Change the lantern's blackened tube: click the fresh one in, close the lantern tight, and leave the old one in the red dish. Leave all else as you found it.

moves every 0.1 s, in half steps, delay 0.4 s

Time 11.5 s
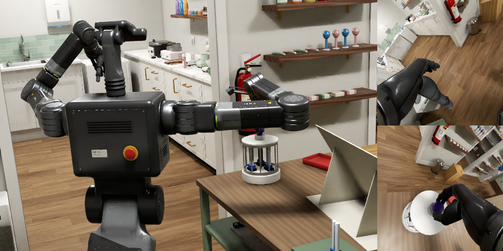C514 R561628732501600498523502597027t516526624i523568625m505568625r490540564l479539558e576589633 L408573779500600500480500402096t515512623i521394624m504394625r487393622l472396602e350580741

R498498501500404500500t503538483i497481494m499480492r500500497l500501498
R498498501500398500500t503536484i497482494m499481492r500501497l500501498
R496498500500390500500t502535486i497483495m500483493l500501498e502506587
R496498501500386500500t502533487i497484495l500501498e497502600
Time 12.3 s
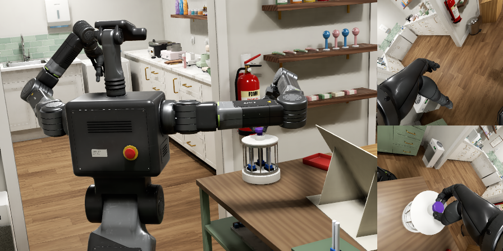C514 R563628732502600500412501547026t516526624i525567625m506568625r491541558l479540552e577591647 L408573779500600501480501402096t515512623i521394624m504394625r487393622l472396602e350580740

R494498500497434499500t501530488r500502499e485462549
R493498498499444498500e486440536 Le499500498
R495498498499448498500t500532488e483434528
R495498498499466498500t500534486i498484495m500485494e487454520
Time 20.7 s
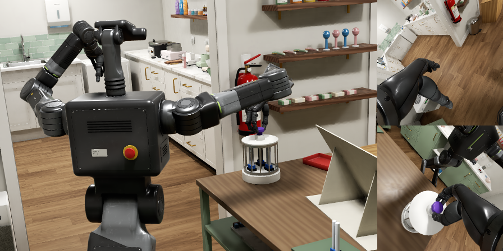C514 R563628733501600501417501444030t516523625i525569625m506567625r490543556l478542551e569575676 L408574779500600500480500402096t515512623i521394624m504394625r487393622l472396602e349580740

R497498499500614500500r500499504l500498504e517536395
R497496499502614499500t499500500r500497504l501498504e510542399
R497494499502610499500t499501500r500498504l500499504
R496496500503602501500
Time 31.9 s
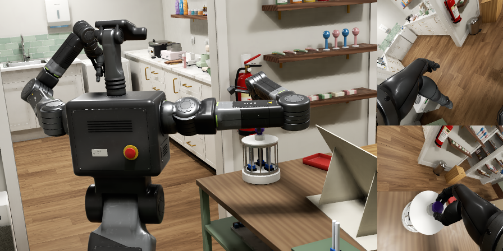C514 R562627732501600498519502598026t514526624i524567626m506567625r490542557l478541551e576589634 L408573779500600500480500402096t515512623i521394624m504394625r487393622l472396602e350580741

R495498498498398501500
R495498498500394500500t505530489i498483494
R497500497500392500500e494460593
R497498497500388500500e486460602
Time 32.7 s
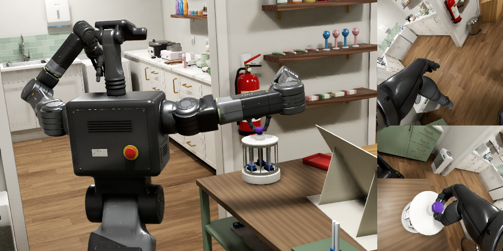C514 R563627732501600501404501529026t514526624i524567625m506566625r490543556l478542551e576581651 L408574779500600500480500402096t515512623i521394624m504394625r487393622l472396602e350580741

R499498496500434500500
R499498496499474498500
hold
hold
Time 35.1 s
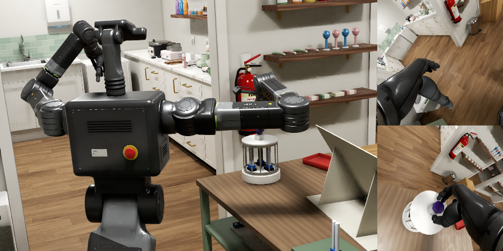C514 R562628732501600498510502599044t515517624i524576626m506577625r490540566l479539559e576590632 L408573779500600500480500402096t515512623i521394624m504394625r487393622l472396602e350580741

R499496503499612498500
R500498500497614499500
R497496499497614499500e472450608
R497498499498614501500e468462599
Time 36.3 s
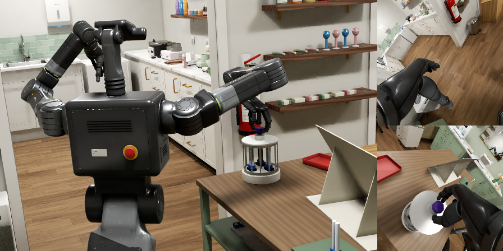C514 R562628734499600501559502419044t515517624i524576626m506577625r490540566l479539559e565566680 L408574779500600500480500402096t515512623i521394624m504394625r487393622l472396602e350580741

Rt500502500i500498500m501499500
R497500499500498500500t500507500i500492500m501493500
R499498498500496500500t500512500i500488500m500488500
R499498498500480500500t500511500i500492500m500488500
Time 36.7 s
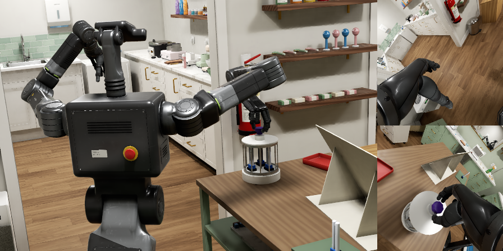C514 R562627734498600501556502417044t515517624i524576626m506577625r490540566l479539559e565565680 L408573779500600500480501402096t515512623i521394624m504394625r487393622l472396602e350580741

R499498498500462500500t499500500i499500500m500498500
R497498499500460500500t501512497i499492498m500496498r500500499l500500499
R497498499500470500500t502527490i498484495m499488494r500500497l500500498
R497498499500448500500t504540482i497478492m499482491l501500497
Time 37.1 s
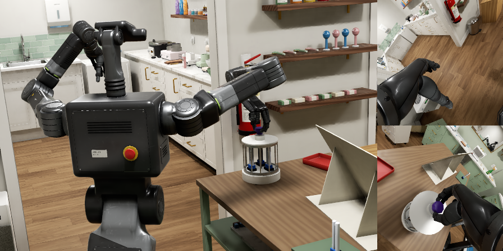C514 R562627734498600500561501421029t515524625i524569626m506568626r490540566l479539559e565565679 L408574779500600500480500402096t515512623i521394624m504394625r487393622l472396602e350580741

R499498498500414500500i497478492m499482492r500500497e522500446
R499498498502394499500t504539483i497476492m500480492r500500497l501501497e529508426
R499498498502390499500r500500497
R499498498500386500500t505538483i496477492m500481492r500500497l500500498
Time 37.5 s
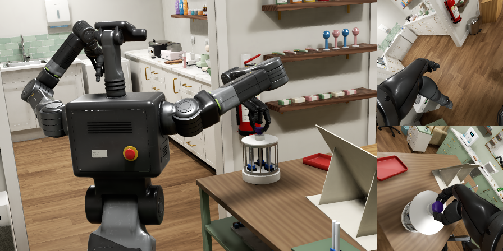C514 R562627734498600500579501438027t515526624i524568626m506568625r490540564l479539558e566566677 L408574779500600500480500402096t515512623i521394624m504394625r487393622l472396602e350581741

R497498499500386500500t505535485i496480493m499483493r500500497l500500498e532580395
R497498499500388500500t505532488i496481494m498484494l500500498
R497498499500388500500t505530488i497482494m499485494r500501497l500501498
R496498500500392500500t505529489
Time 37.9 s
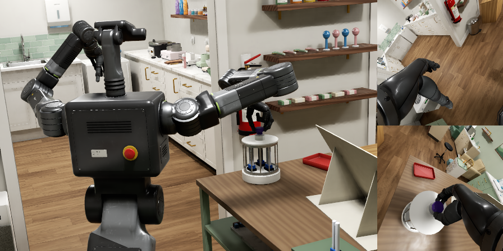C514 R561627733499600499599501511026t514526624i526567626m507568625r490540561l480540555e572568663 L408573779500600500480500402096t515512623i521394624m504394625r487393622l472396602e350580741

R496498500500398500500t505528490i497483495m500487495
R496498500500402500500r499501499l500501499
R496498500501402502500t505527490i497484495
R496498500501404502500t504527491r499501499
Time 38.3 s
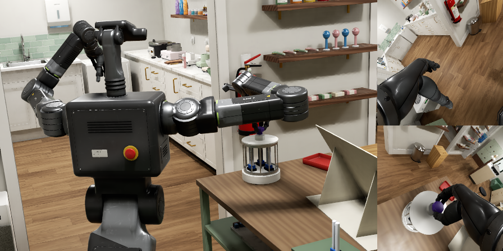C514 R561627732500600498559502580026t514526624i525567626m506567625r490541558l479540552e576584641 L408573779500600500480500402096t515512623i521394624m504394625r487393622l472396602e350580741

R496498500500406500500
R495498498500406500500t505529490i497483495r500502499l500501500
R495498498500402500500
R495500498500394500500
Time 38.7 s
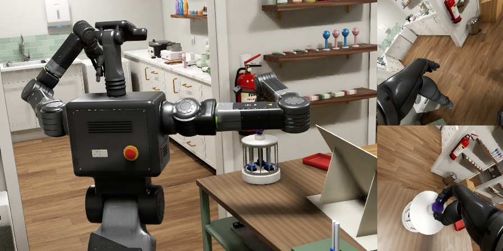C514 R562627732501600498492502600026t515526624i525567626m506567625r490542556l479541551e576591633 L408573779500600500480500402096t515512623i521394624m504394625r487393622l472396602e350580741

R495500498500390500500t505530489i497483494m500487495e497458589
R495500498500388500500e489458599
R497500497500388500500e482466606
R497500497500388500500e475476606
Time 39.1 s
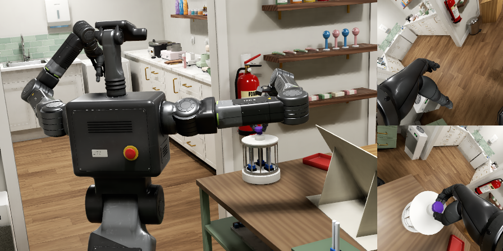C514 R563627732502600499429502570026t515526624i524567626m506567625r490543556l478542551e576586640 L408573779500600500480500402096t515512623i521394624m504394625r487393622l472396602e350580741

R497500497499386498500t503532488i498482494e471480600
R497500497499386498500m500487495e466478589
R499500496497416499500e474484560
R499498496497460499500
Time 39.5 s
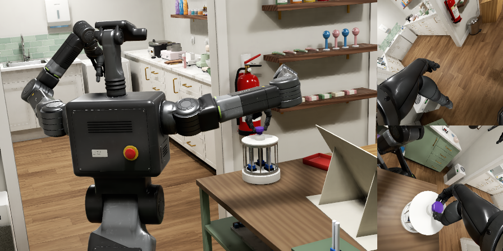C514 R563627733501600502401501486026t516525624i524567625m506566625r490543556l478542551e573577665 L408574779500600500480500402096t515512623i521394624m504394625r487393622l472396602e350581741

Rm499488495
R499500496499498498500
Rt502529490i497484495m499489496
R499498496499502498500t501515496i498492498m500494498
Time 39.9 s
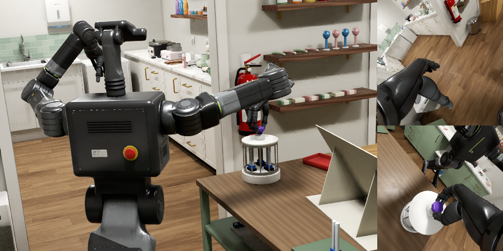C514 R563627733499600502425501434026t516526624i525567625m507566625r490543556l478542551e569574677 L408573779500600500480500402096t515512623i521394624m504394625r487393622l472396602e350581741

R499500496499506498500t501500500i501500500m501500500
R499500496500522500500t500499500i500501500m501501500
R499500496500544500500t501499500i500502500m500502500
R501500497500572500500t501499500i500502500m500502500
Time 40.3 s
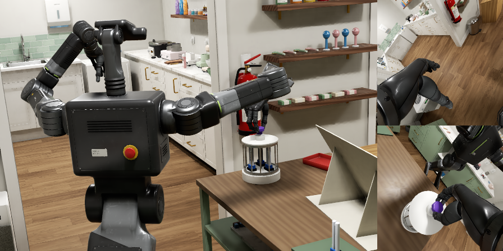C514 R563627733500600502426501433026t516525624i525567626m506566625r490543556l478542551e568574678 L408574779500600500480500402096t515512623i521394624m504394625r487393622l472396602e350580741

R501498497500596500500t501498500i500503500m500503500e525510428
R499496496500610500500t500493500i500508500m500508500r500499502l500499501e527514405
R499496496502614499500t499495500i499506500m500508500r500498506l501498505e525524394
R497496497502614499500m500504500r500498504l500498503e518532394
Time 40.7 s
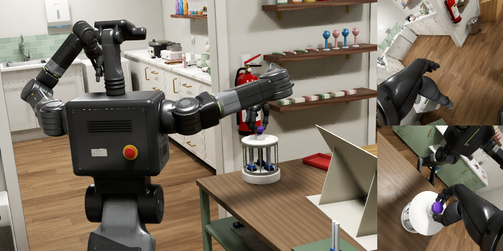C514 R563627733501600501413501452032t515522625i525569626m506568625r490543556l478542551e570575675 L408574779500600500480500402096t515512623i521394624m504394625r487393622l472396602e350580741

R497496499502614499500m500501500r500497504l501498505e512542394
R496494500503610501500i499500500r500498504l500499504
R497494499503606501500t500501500
R497496499502600499500l500500502
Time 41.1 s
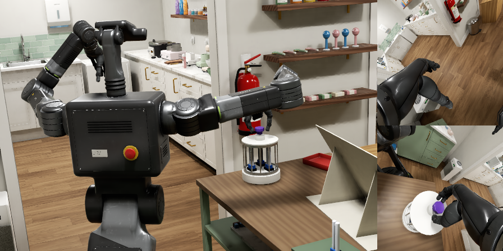C514 R563628732502600500404502528044t515517625i525576626m507576625r490542560l478540554e575578657 L408573779500600500480500402096t515512623i521394624m504394625r487393622l472396602e350580741

R496496501502596499500r500501502
R496496501502596499500l501500501
R497496499502594499500
R497498499500594500500
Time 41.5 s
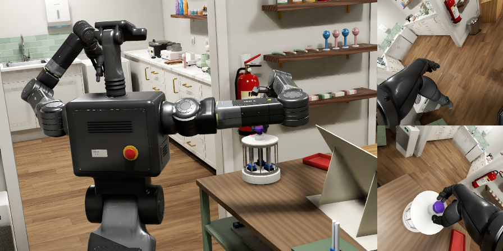C514 R562627731502600498461502592044t515517625i524576626m507576625r490539564l478539558e576589635 L408573779500600500480500402096t515512623i521394624m504394625r487393622l472396602e350580741

R496498501500598500500
R497498503500604500500e502454564
R499498503500608500500e500440582
R500496500499612498500
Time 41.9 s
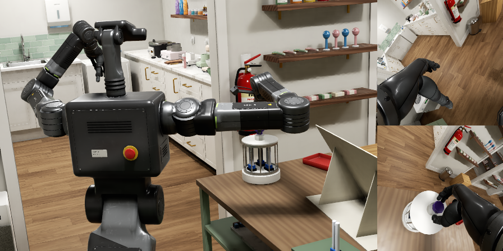C514 R561627732501600498520501598044t515517625i523576626m507576625r490540566l479539559e576591632 L408573779500600500480500402096t515512623i521394624m504394625r487393622l472396602e350580741

R497498499497614499500
R497496499497614499500e475446611
R497498499497614499500e468456605
R499498498497614499500e468470592
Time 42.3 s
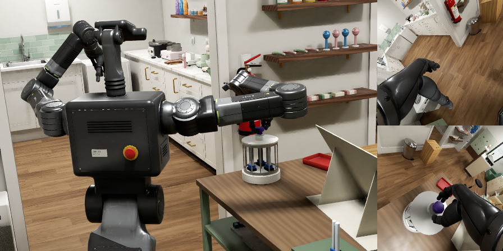C514 R561627733498600499583502556044t515517625i523576626m507576625r490540566l479539559e576582644 L408573779500600500480500402096t515512623i521394624m504394625r487393622l472396602e350580741

R499498498496614501500e465470580
R497496497498614501500e464466568
R497496497498592501500e469472547
R499496498500548500500
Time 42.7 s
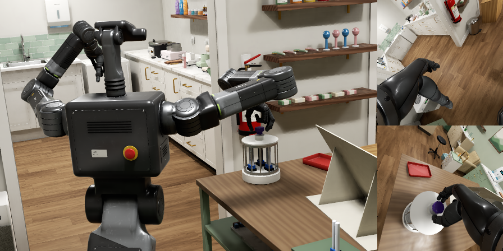C514 R562627734499600501597502477044t515517625i523576626m507576625r490540566l479539559e572572666 L408574779500600500480500402096t515512623i521394624m504394625r487393622l472396602e350580741

R499496498500514500500
hold
hold
hold
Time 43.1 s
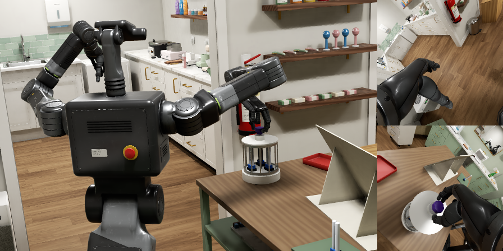C514 R562628734498600501558501418044t515517625i523576626m507576625r490540566l479539559e565566680 L408574779500600500480500402096t515512623i521394624m504394625r487393622l472396602e350580741

hold
R499500498
hold
hold
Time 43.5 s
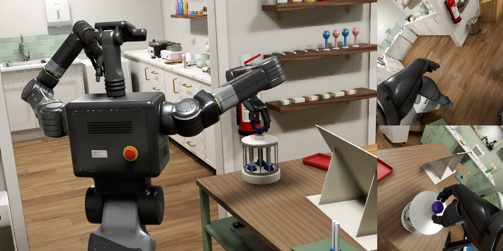C514 R562627734498600501556501417044t515517625i523576626m507576625r490540566l479539559e565565680 L408573779500600500480501402096t515512623i521394624m504394625r487393622l472396602e350580741

hold
R499498498500498500500t500505500i500494500m500495500
R499498498500492500500t500511500i500489500m500490500
R497496499500476500500t500512500i500488500m500488500
R497496497500458500500t500504499i500497499m500498499
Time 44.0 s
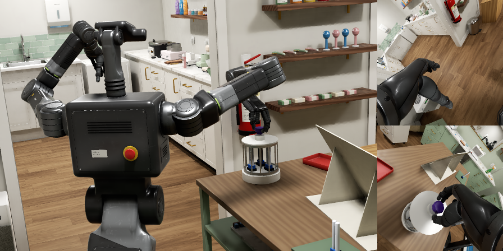C514 R562627734498600501556501417044t515517625i523576626m507576625r490540566l479539559e565565680 L408574779500600500480500402096t515512623i521394624m504394625r487393622l472396602e350581741

R497496497500450500500t501518494i499491496m499493496r500500498l500500498
R497498499500448500500t502532487i498484494m499487494r500500497
R499496498502426499500t501528490i498486496m499489496r500500497l501500497e517498457
R499496498502402499500t501528491i498484496m500488496r500500497e527506431
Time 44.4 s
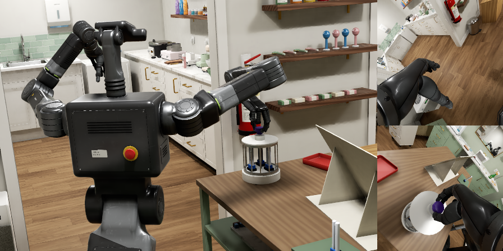C514 R562627734498600500566501425030t516524625i524569626m507569626r490540566l479539559e565565680 L408574779500600500480500402096t515512623i521394624m504394625r487393622l472396602e350581741

R499496498500390500500r500500497l501500498e533522416
R499498498500386500500t503531488i498482495m500486495r500500497l500500498e535548404
R497498499501386502500t504535485i497480493m500484493r500500497l500500498e534574396
R499498498500388500500t504539483i497479493m500482493r500501497l500500498e525586395
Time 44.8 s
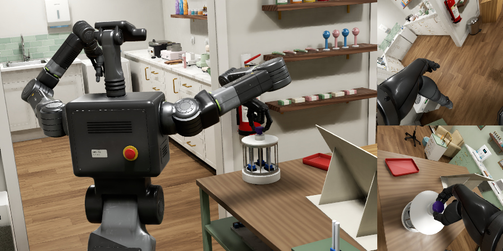C514 R562628734498600500594502465027t516526624i524569625m505568624r490540563l479539557e568565673 L408574779500600500480500402096t515512623i521394624m504394625r487393622l472396602e350580741

R499498498500390500500l500501498
R497498499502392499500r500501498l500501498
R497498499502398499500t505538483m499483493
R497498499500402500500t505536484i496480493m499484493r500501499l500501499
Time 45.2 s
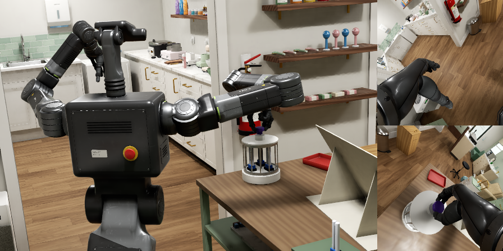C514 R561627733498600498589502546027t515526624i524568625m506568624r490540559l479539554e575575653 L408573779500600500480500402096t515512623i521394624m504394625r487393622l472396602e350581741

R498498501500406500500t505535485i497481493
R498498501501406502500
R497498499500404500500t504534486m500485495r499501499l500501499
R497498499500402500500
